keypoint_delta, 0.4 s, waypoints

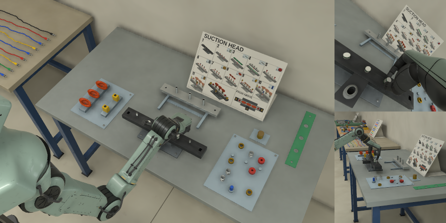R 1 1228 768, 0 100 0, 53 0 85, 8, tips 19 36 149, 22 72 150, 8 54 76, -13 52 67. Base. Camera 1326, -3 81 59, 100 4 0

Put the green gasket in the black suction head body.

R500447500495501492504501507t501495500i498509500m500499512r500496511
